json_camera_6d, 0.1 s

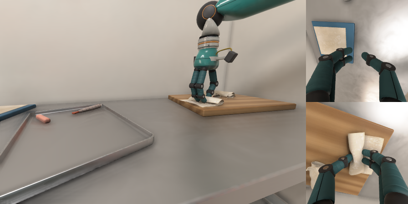R 172 -17 398, 3 97 22, -84 15 -52, 21, tips 0 -19 145, 12 20 146, -12 19 146. L -420 -23 204, -5 92 38, 29 38 -88, 21, tips 0 20 145, 12 -19 146, -12 -18 147. Base. Head -18 12. Camera 955, 0 -98 -21
{"right": {"position": [0.172, -0.017, 0.398], "rotation": [0.543, 0.167, -0.823, -0.839, 0.147, -0.524], "gripper": 0.021, "thumb": [0.000, -0.019, 0.145], "index": [0.012, 0.020, 0.146], "middle": [-0.012, 0.019, 0.146]}, "left": {"position": [-0.420, -0.023, 0.204], "rotation": [0.954, -0.065, 0.292, 0.294, 0.383, -0.876], "gripper": 0.021, "thumb": [0.000, 0.020, 0.145], "index": [0.012, -0.019, 0.146], "middle": [-0.012, -0.018, 0.147]}, "base": [0.000, 0.000, 0.000], "head": [-0.313, 0.209]}

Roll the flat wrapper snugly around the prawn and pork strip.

{"right": {"position": [0.171, -0.016, 0.399], "rotation": [0.618, 0.152, -0.771, -0.785, 0.159, -0.598], "gripper": 0.019, "thumb": [0.000, -0.018, 0.145], "index": [0.012, 0.019, 0.146], "middle": [-0.012, 0.018, 0.146]}, "left": {"position": [-0.420, -0.023, 0.204], "rotation": [0.954, -0.065, 0.292, 0.294, 0.383, -0.876], "gripper": 0.022, "thumb": [0.000, 0.020, 0.145], "index": [0.012, -0.019, 0.146], "middle": [-0.012, -0.018, 0.146]}, "base": [0.000, 0.000, 0.000], "head": [-0.312, 0.209]}
